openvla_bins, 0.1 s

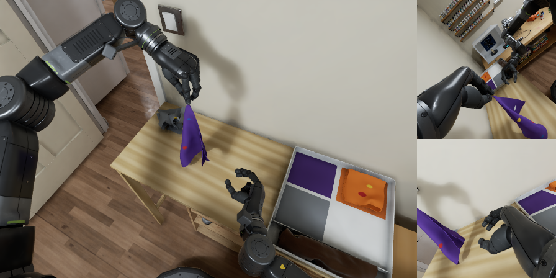R 75 118 678, -55 -37 75, 77 -56 29, 27, tips 15 27 124, 24 69 125, 6 68 125, -10 40 66, -21 39 59. L -50 -107 591, 26 67 69, -79 -26 56, 0, tips 12 -40 125, 24 -48 125, 6 -48 125, -10 -43 56, -22 -42 51. Base. Camera 1613, -5 -58 -81

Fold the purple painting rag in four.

121 125 130 128 134 138 73 128 128 128 128 128 128 128 128 128 128 128 128 128 128 128 128 128 128 128 128 128 0 128 128 128 128 128 128 128 128 128 128 128 128 128 128 128 128 128 128
